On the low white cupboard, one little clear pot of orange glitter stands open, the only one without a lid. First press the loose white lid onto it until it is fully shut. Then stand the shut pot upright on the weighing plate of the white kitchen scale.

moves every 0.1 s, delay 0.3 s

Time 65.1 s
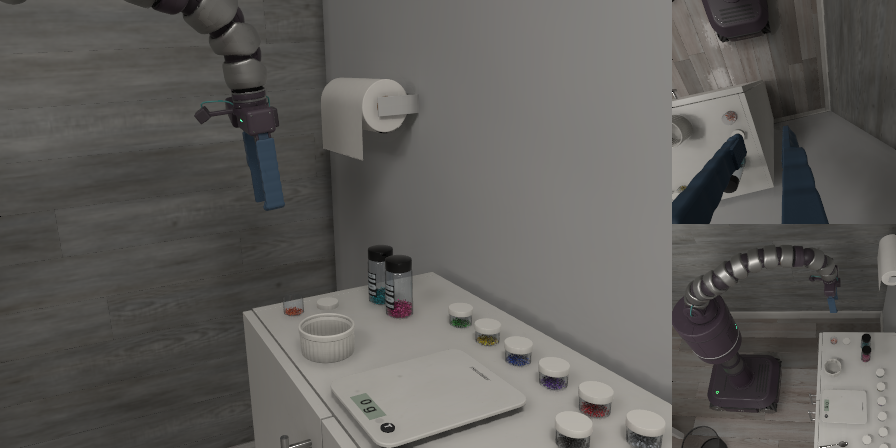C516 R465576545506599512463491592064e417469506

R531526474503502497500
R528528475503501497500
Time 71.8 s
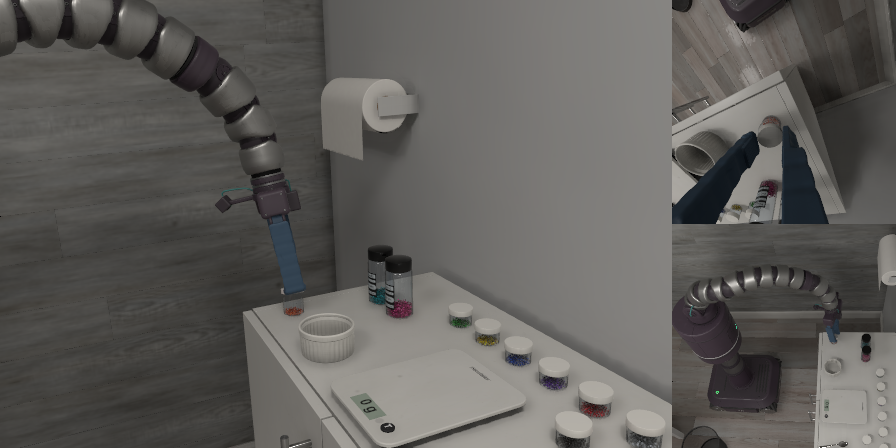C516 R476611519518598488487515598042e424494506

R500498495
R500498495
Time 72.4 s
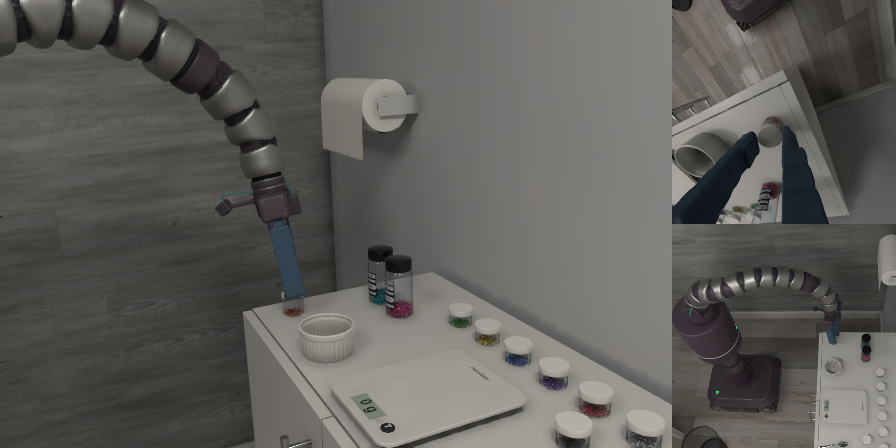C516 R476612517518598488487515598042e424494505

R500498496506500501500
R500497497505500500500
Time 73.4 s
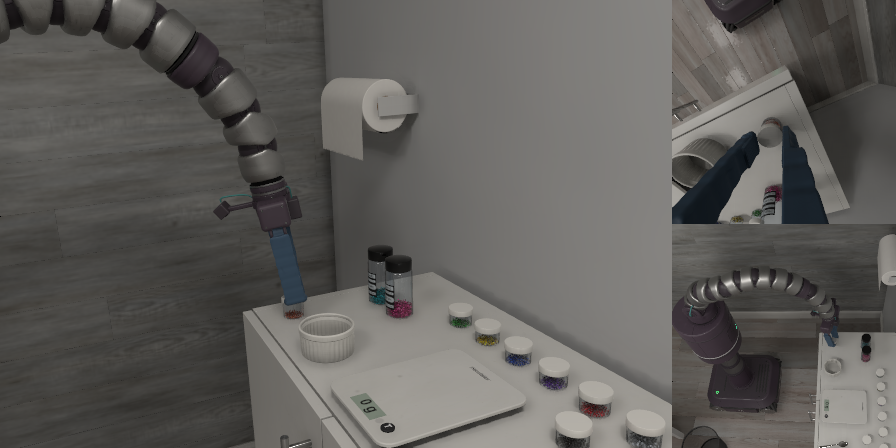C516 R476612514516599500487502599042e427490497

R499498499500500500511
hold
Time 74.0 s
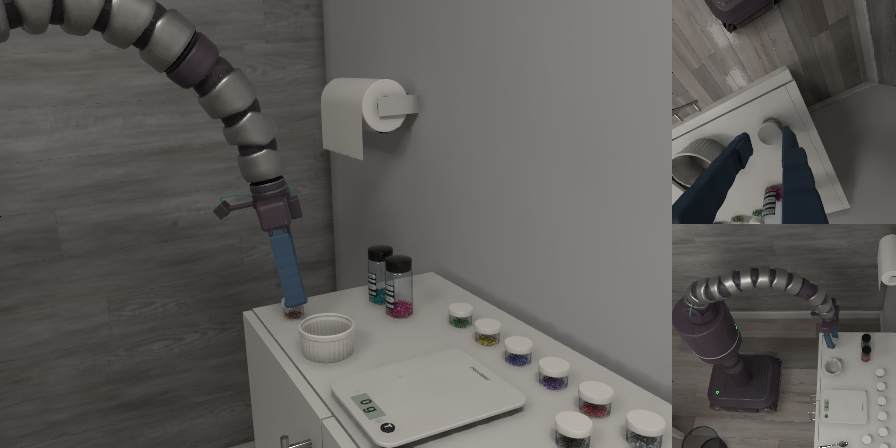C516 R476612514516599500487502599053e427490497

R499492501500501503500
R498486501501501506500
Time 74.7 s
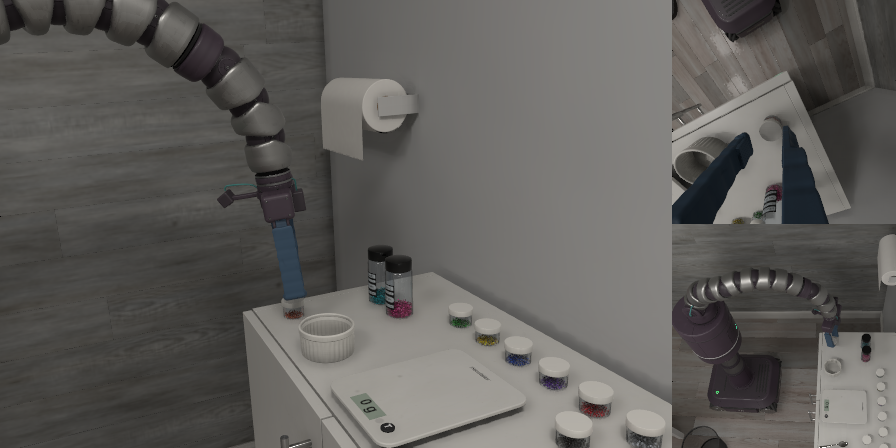C516 R476608513509600500488501599053e429488495

R499507497
R499507500
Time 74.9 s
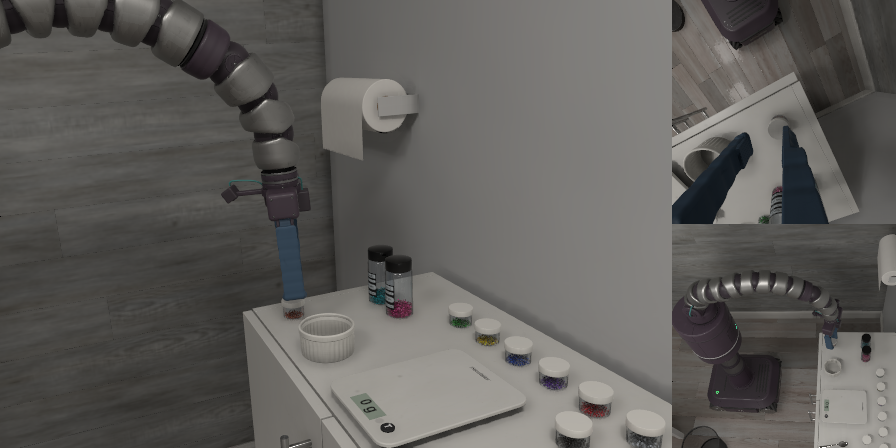C516 R476607509504600500489500599053e432489491

R499507500500500500500
R499505499
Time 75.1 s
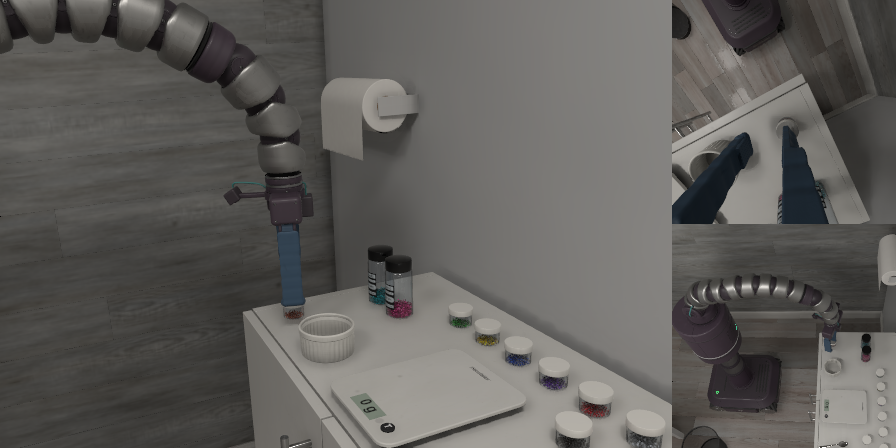C516 R476609506500600500489500599053e434492489

R499505500
R499506500
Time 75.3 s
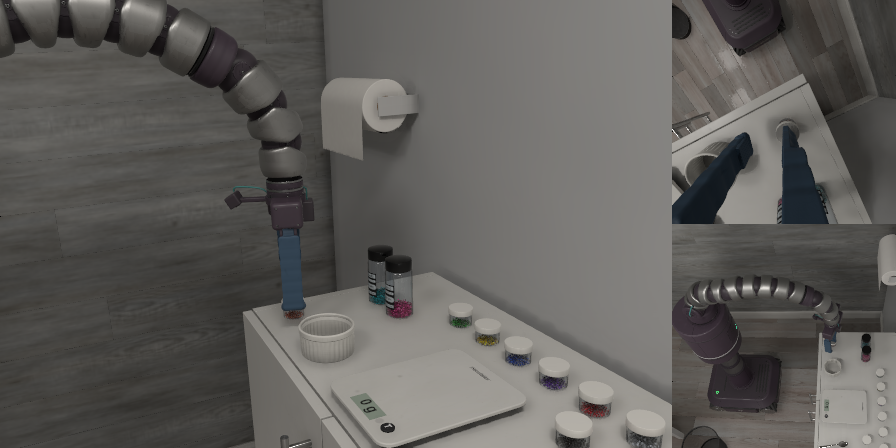C516 R476611506500600500489500599053e434493489

hold
hold
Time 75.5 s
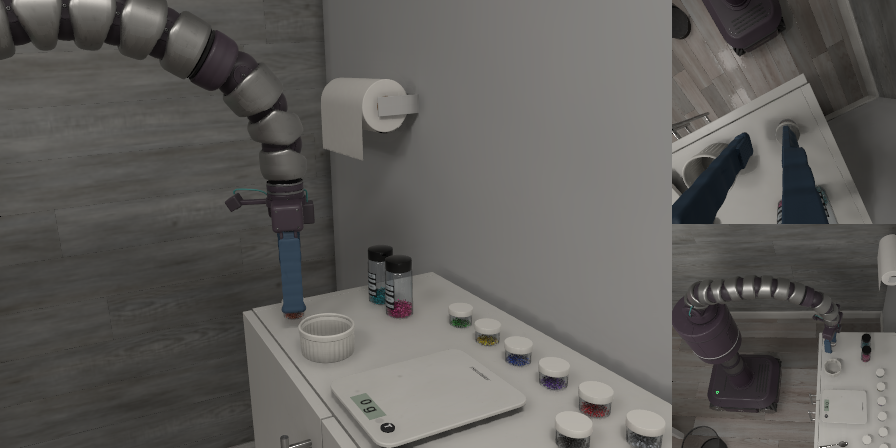C516 R476611506500600500489500599053e434494489

R498496501500500500503
R498489505500501499500
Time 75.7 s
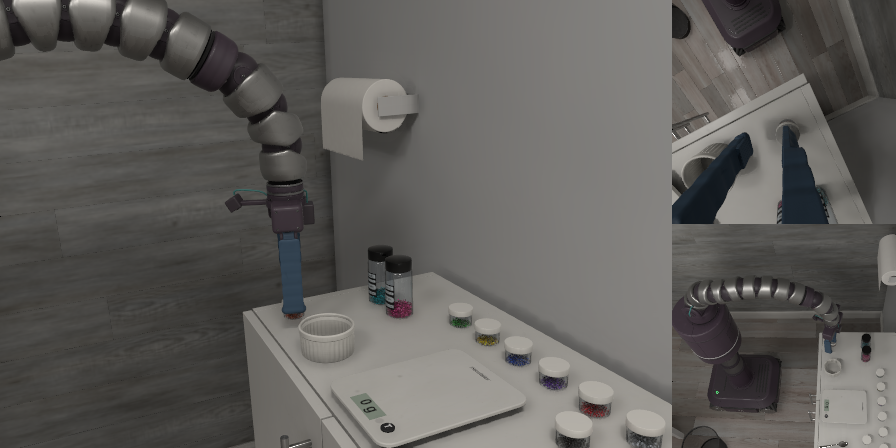C516 R476612506500600500489500599053e435494489

R498488518500503494500
R498492527500504489500
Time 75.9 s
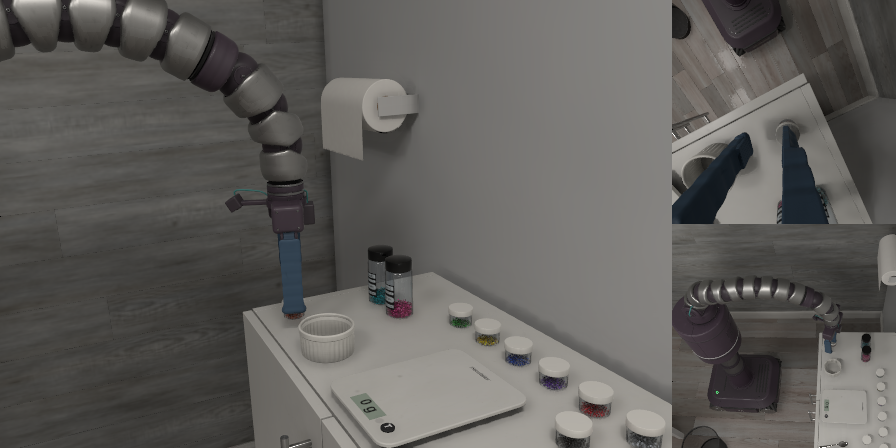C516 R476611506499600500489500599054e435494489

R500500521500505486500
R500506506499505487500
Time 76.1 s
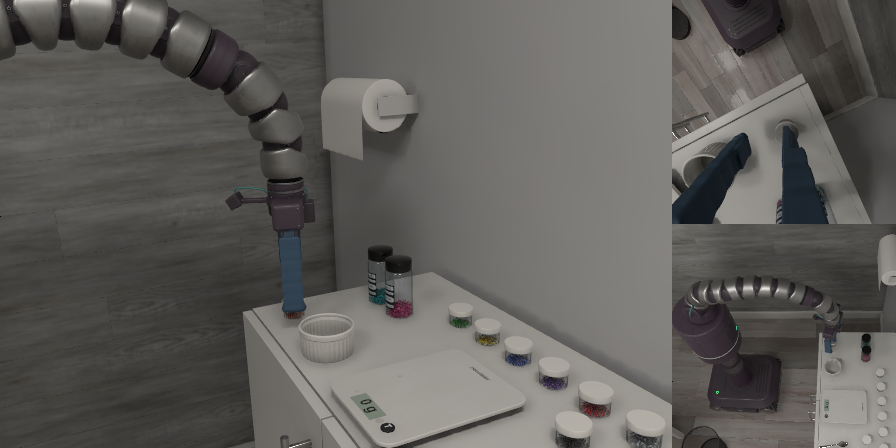C516 R476609508501600500490500600056e432491491

R503508499500505486500
R504511499500505486500
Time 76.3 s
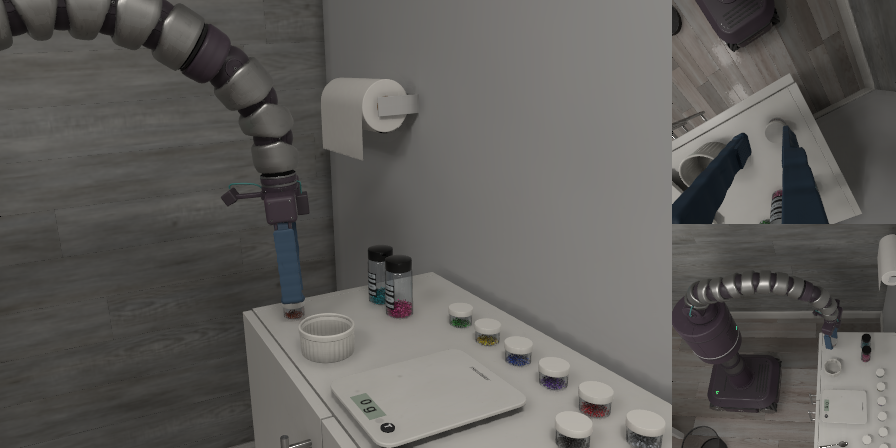C516 R475609514510599501493500600056e427489497

R504510498500505486500
R505507499500505487500
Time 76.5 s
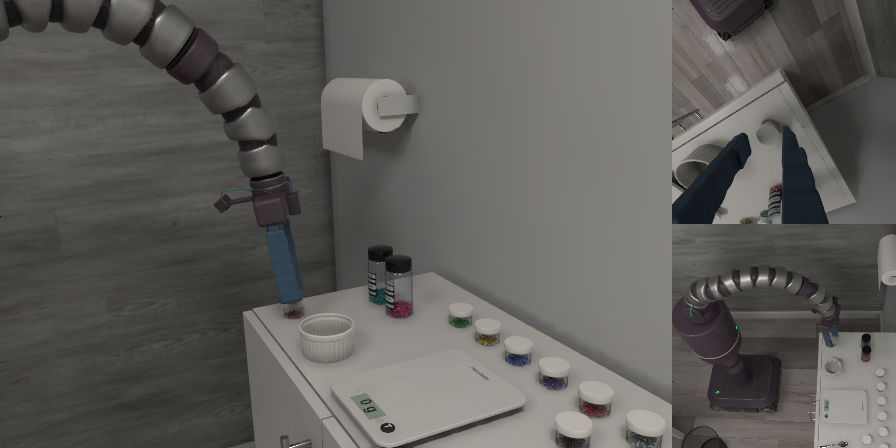C516 R475610515517599500496501600056e425489498

R501503499500503492500
hold
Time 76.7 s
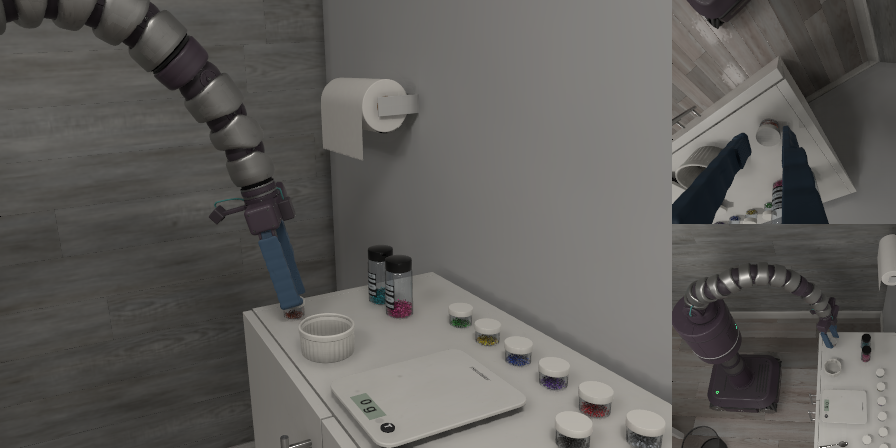C516 R476613514527596499500501600056e422490501

hold
R499499499500500500477
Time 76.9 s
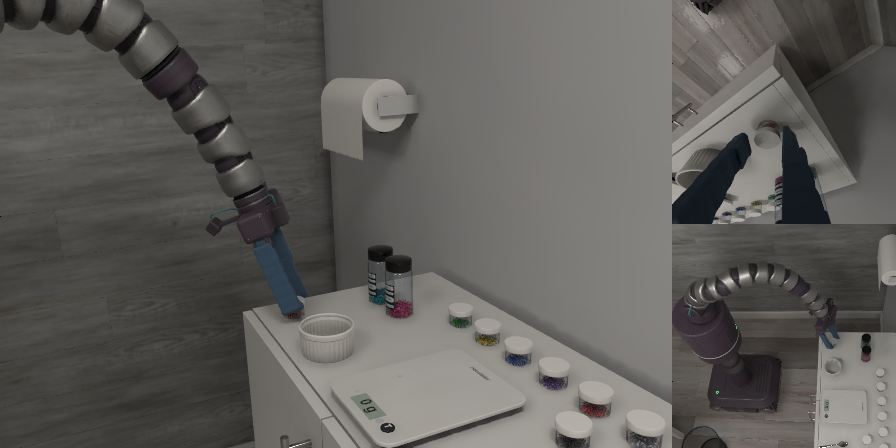C516 R478615515536593498504500600056e417493503

hold
hold
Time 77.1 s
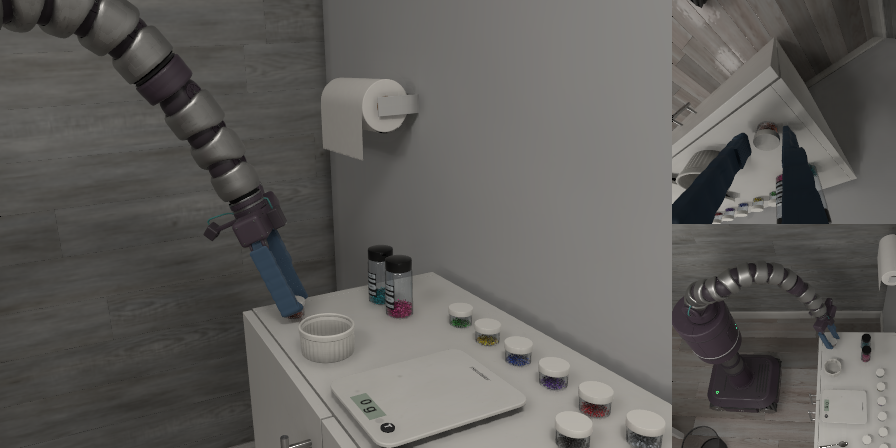C516 R478615515539592498505500600056e415494504

R499498499
hold
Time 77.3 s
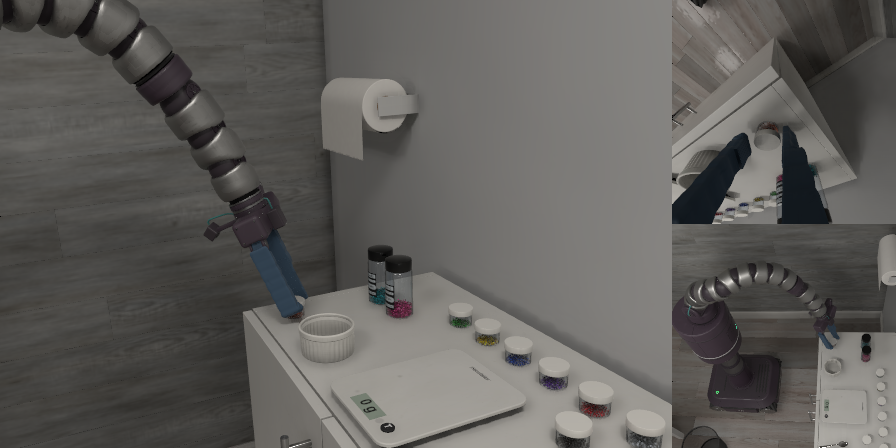C516 R478615514539592498505500600056e415494504

hold
hold
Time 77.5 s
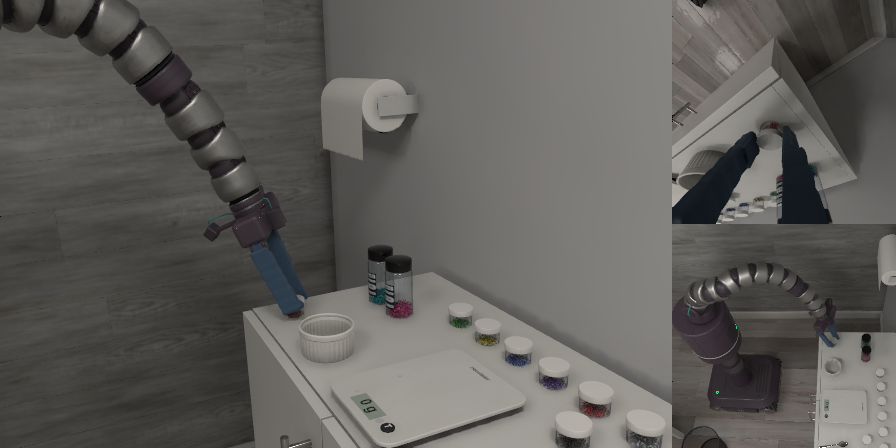C516 R478615514539592498505500600042e415494504

R500495500
R499490500
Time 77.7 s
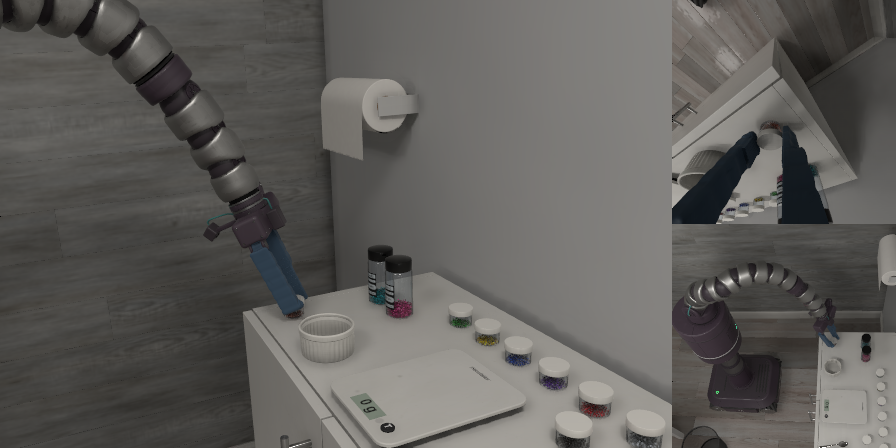C516 R478615514539592498505500600042e415494504

R499481499
R501472498
R507464491
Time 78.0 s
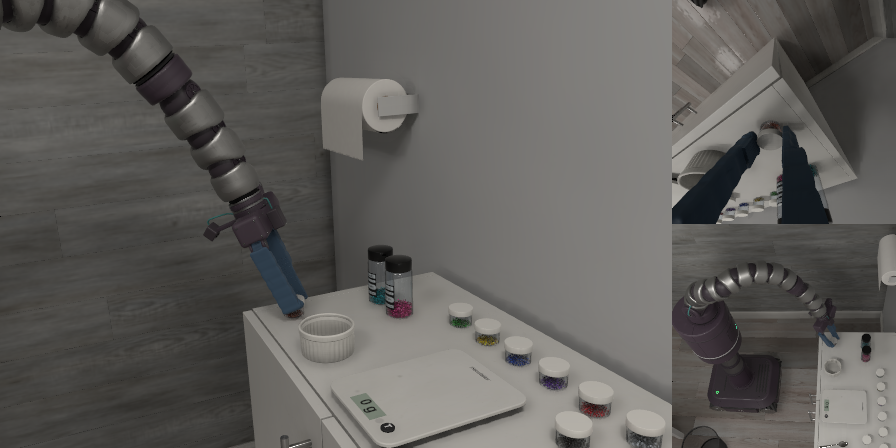C516 R478615514539592498505500600042e415493504

R512463481
R520474469
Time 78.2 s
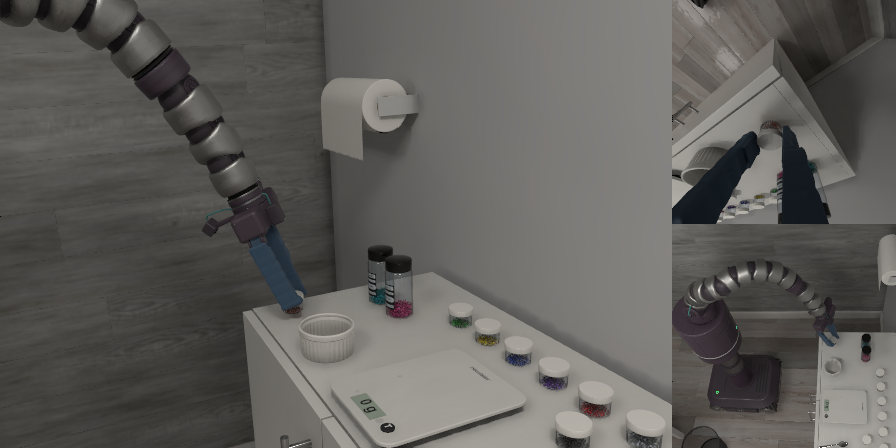C516 R477612514539592499504500600042e415490504

R527487461
R529495457
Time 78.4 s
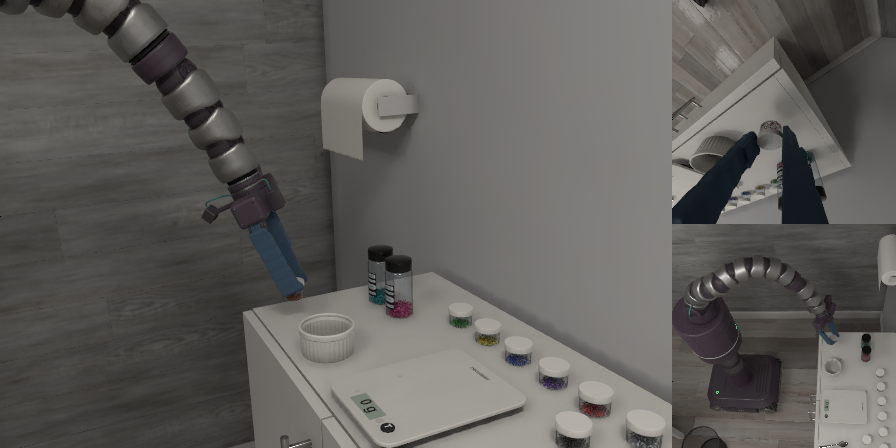C516 R479604513539592499504499600042e415484503

R529496456
R529496457
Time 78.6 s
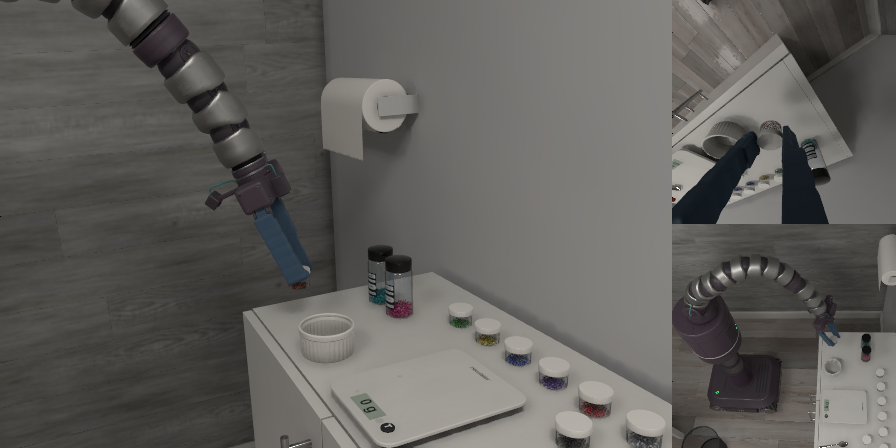C516 R485598505538592498505500600042e421479493

R530497458
R529499457
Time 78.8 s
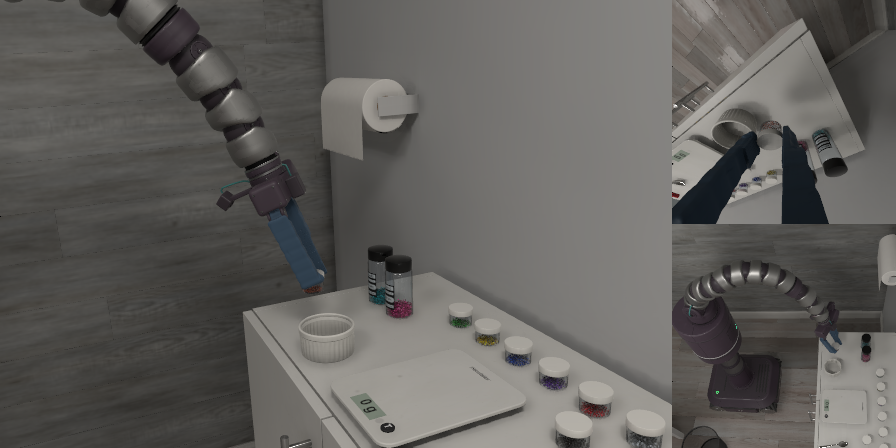C516 R489598498537593498505500600042e423479489

R529499457
R529497457
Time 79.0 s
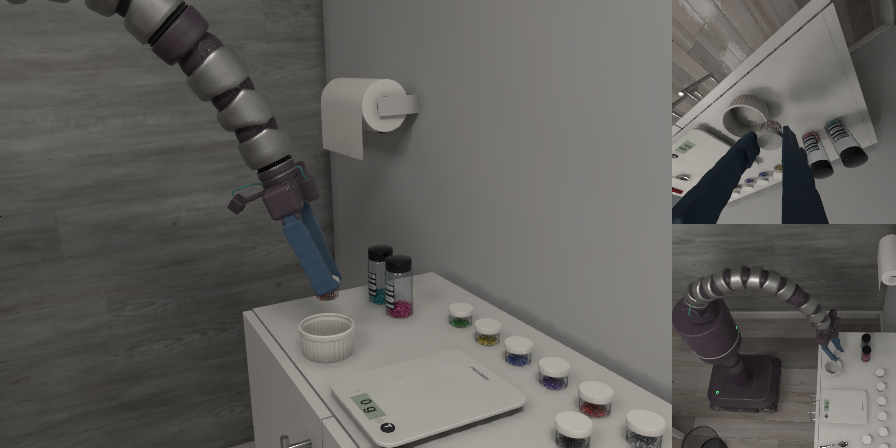C516 R496597489537593499505500600042e428479481

R529498457
R530499457
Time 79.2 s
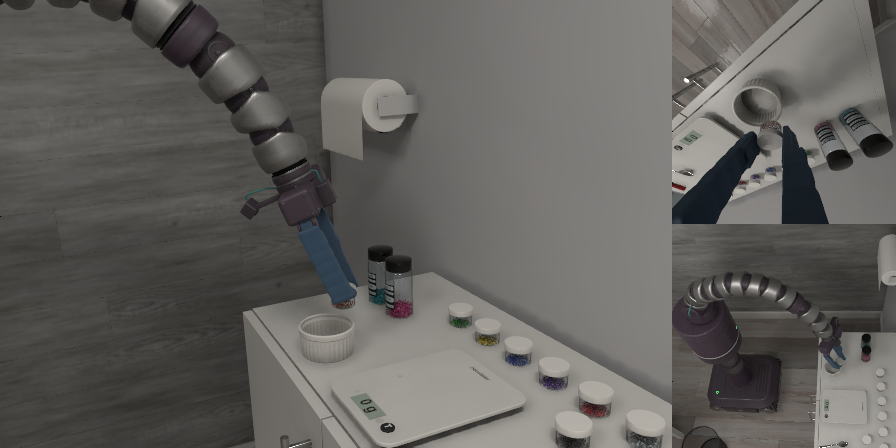C516 R503598480537593499505500600042e433482473

R529500457
R529499459
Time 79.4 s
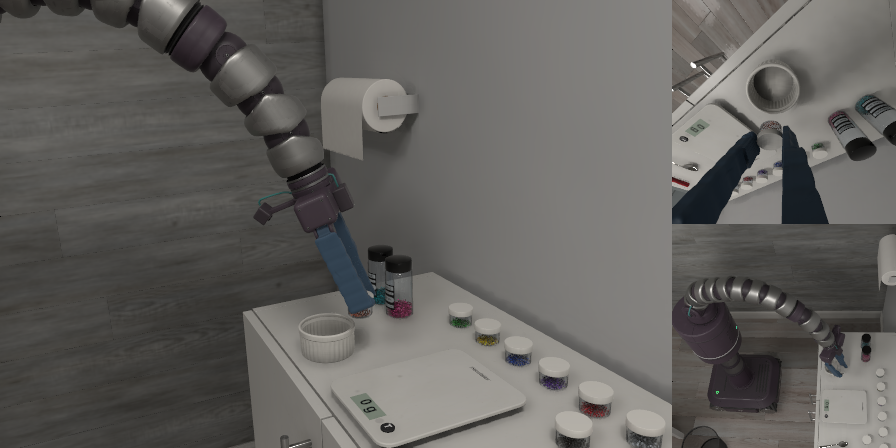C516 R509598471537593499504499600042e436484466

R527502461
R523508468
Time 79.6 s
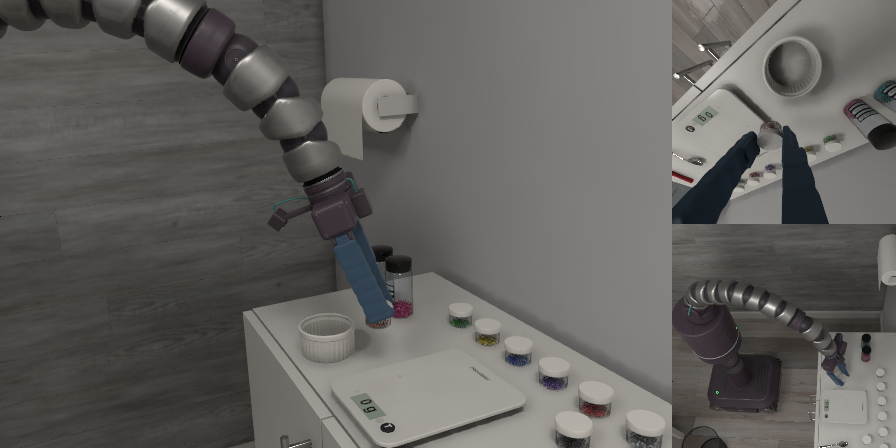C516 R516598462537593499505500600042e440488460

R517517475
R510521485
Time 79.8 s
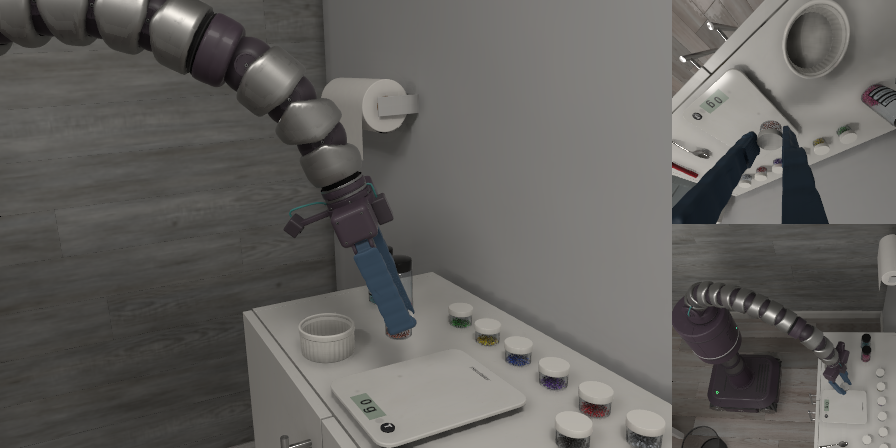C516 R522599453537593499505500600042e443493454

R505520493
R502514499
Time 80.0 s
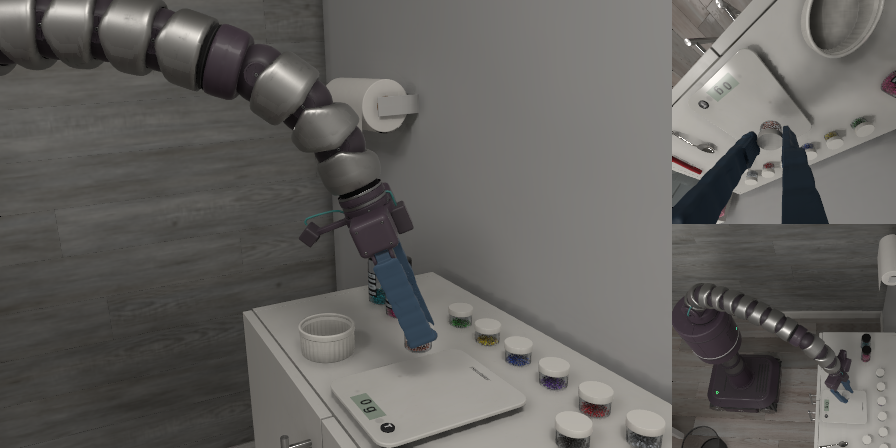C516 R528600445537593499505500600042e446499449

R500510501
R500504502
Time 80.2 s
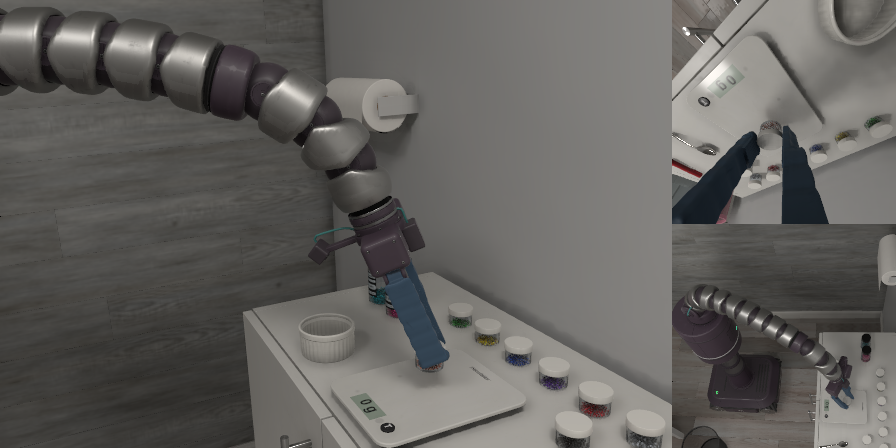C516 R531606441537593498505500600042e447509446

hold
hold
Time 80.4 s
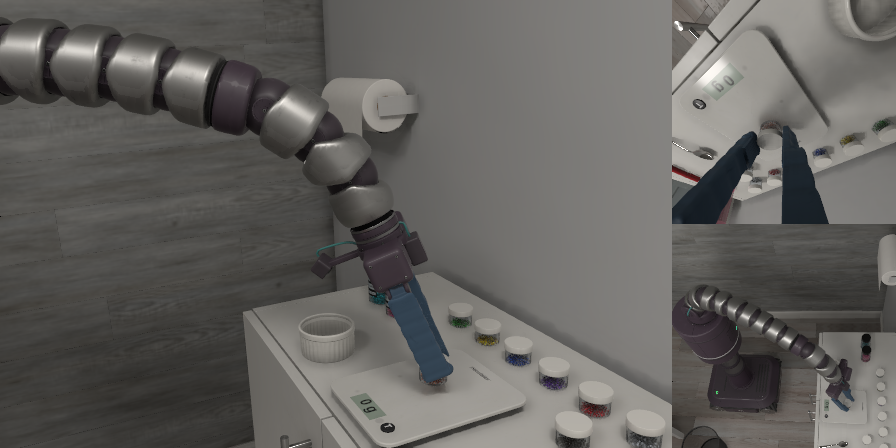C516 R531610441538592498505500600042e447511446

hold
hold
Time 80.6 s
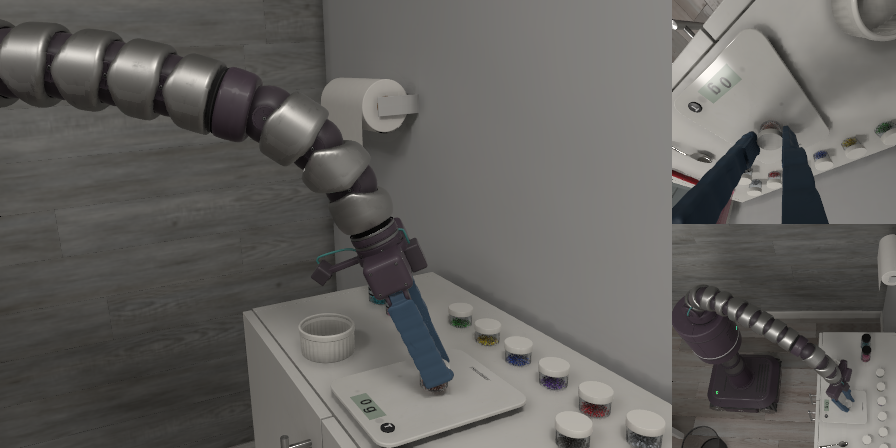C516 R531611441539592498505500600042e447511446

hold
R498498501500500500520
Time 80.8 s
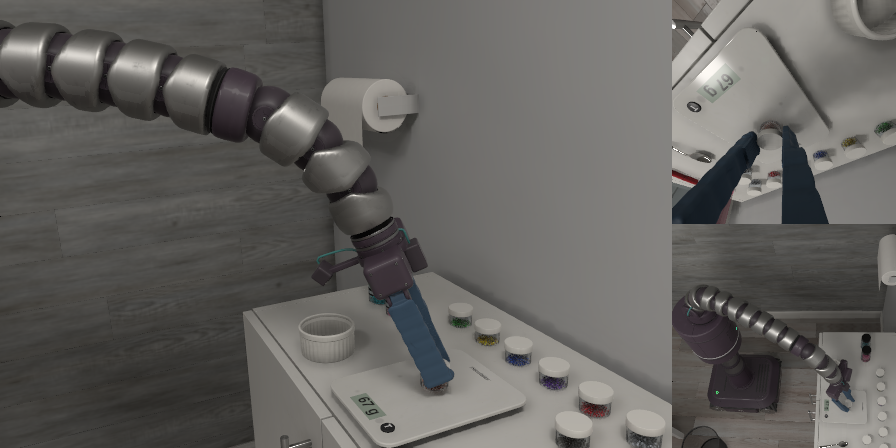C516 R532611441539592498505500600042e447511446

hold
R499498501
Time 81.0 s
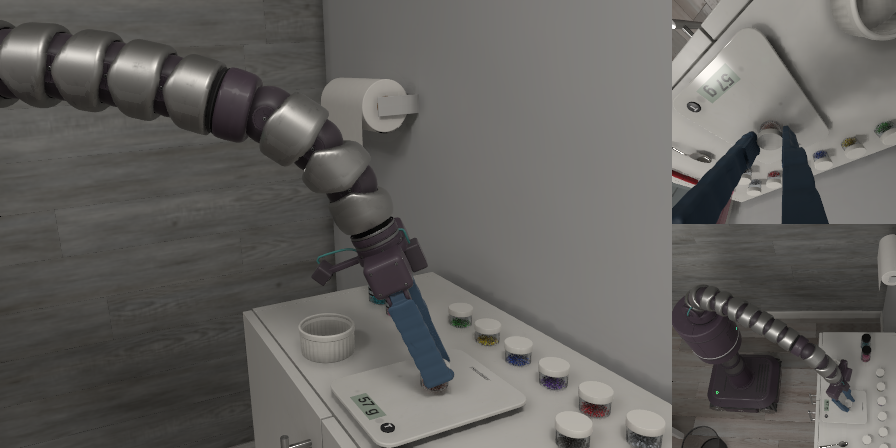C516 R532611441539592498505500600042e447512446

hold
hold
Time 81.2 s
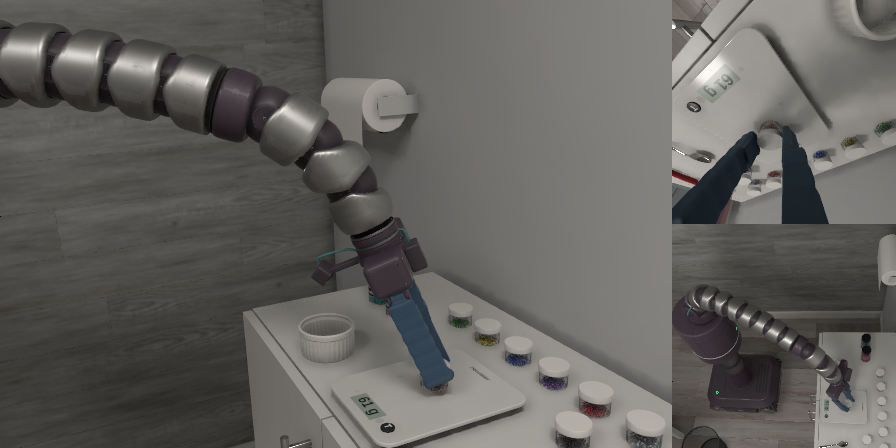C516 R531611441538592498505500600042e447511446

hold
R497493501
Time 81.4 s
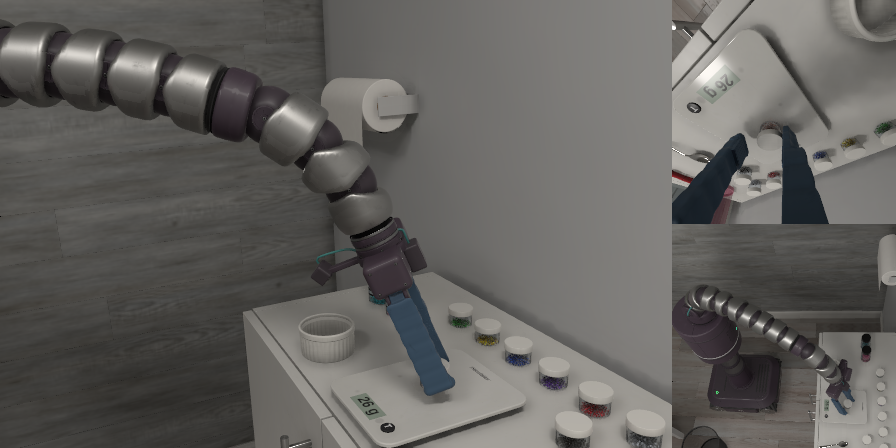C516 R531611441538592498505500600062e447511446

R494486502
R491476503
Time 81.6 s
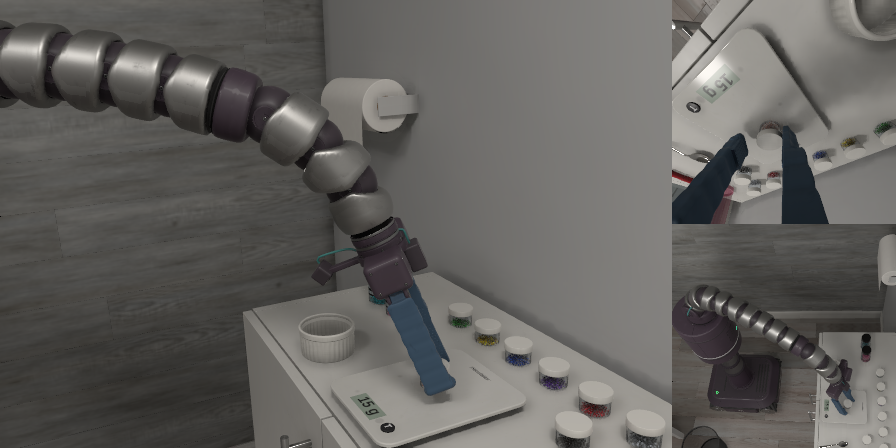C516 R531611441538592498505500600062e447512446

R488467503
R489458503
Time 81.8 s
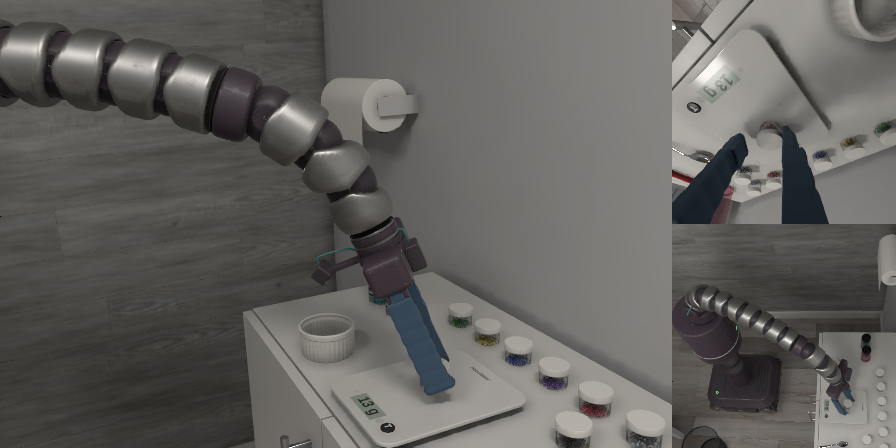C516 R531610441538592498505500600062e447510446

R487459502
R489462501
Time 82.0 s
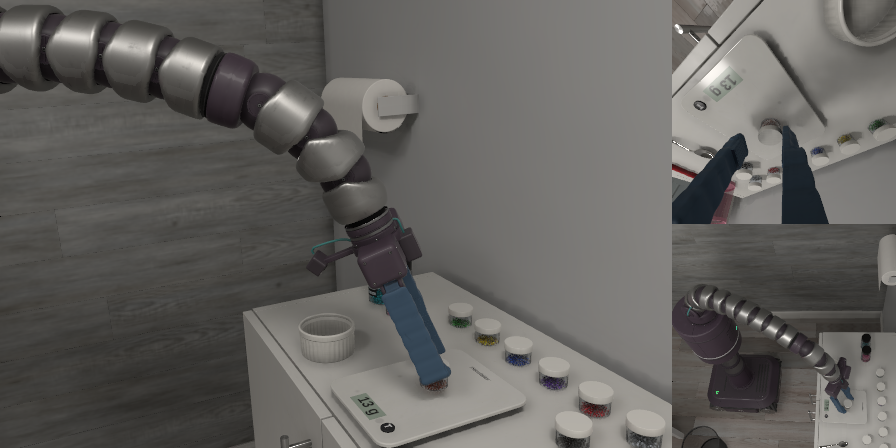C516 R529606442539592498505500600062e446504446

R491470500
R494480500
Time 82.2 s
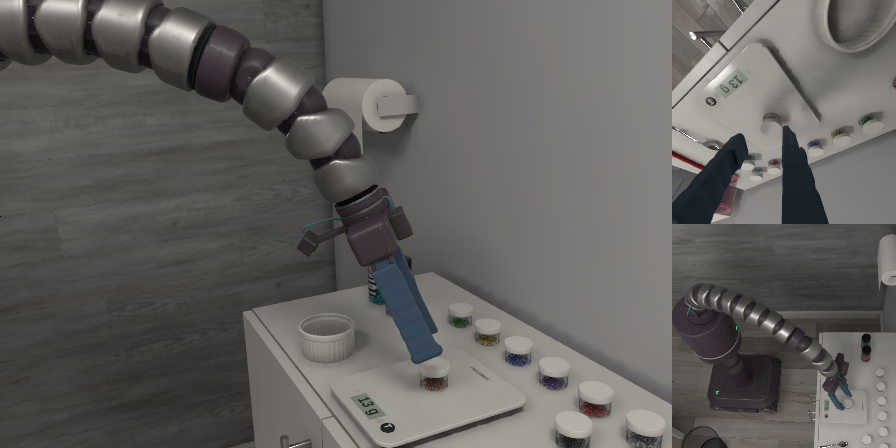C516 R527598442540592498505500600062e444494446

R497492500
R498497500
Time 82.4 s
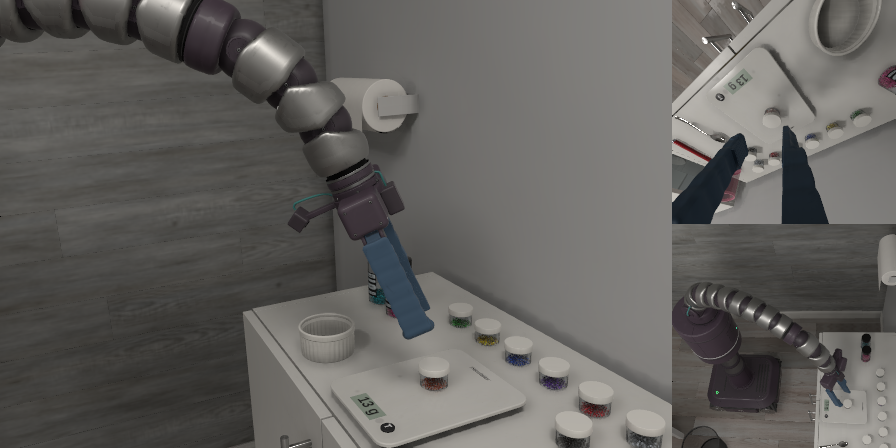C516 R524588442540592498505500600062e441484446

hold
hold
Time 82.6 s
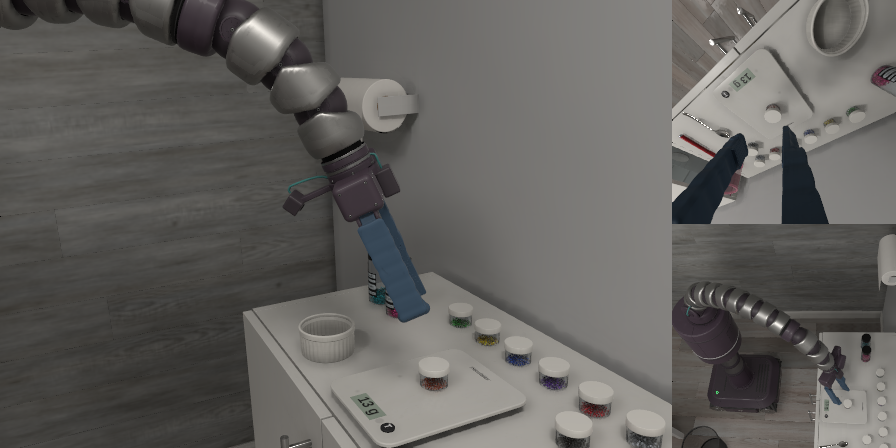C516 R523585442539592498505500600062e441482446

hold
hold
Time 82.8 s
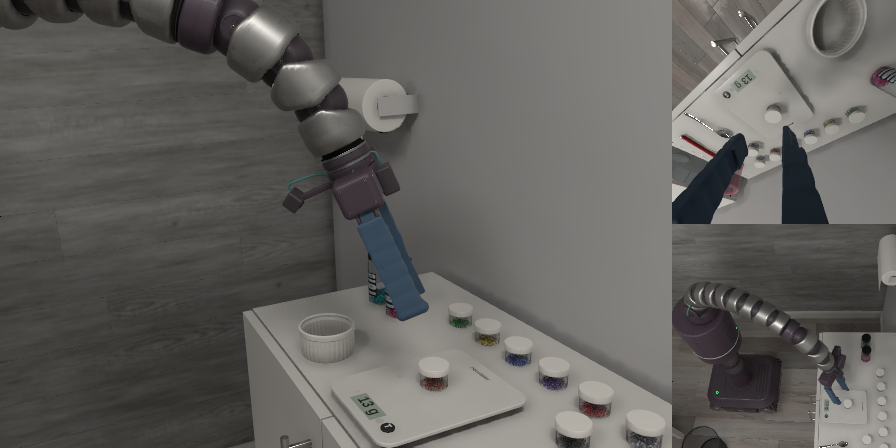C516 R523585442539592498505500600062e441482446

hold
hold
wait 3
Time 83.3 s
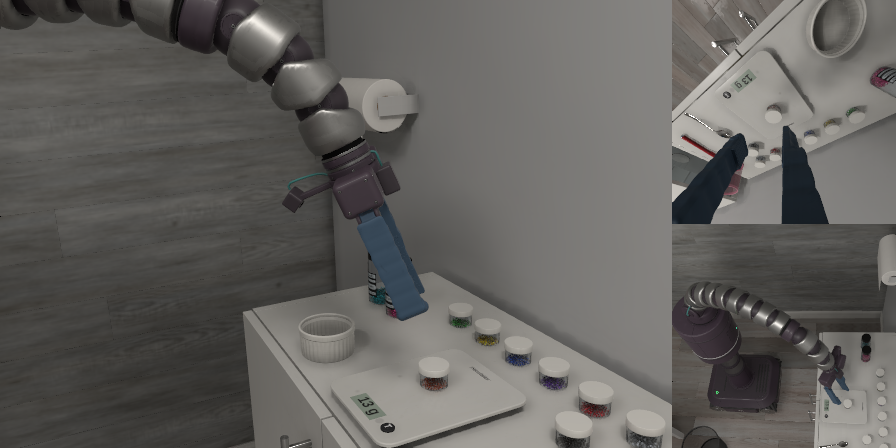C516 R523585442538592498505500600062e441482446

hold
hold
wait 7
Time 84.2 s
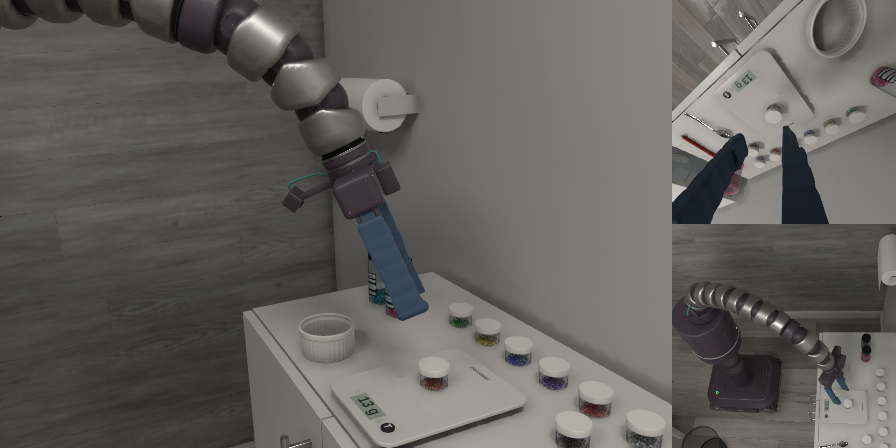C516 R523585442538592498505500600062e441482446

done
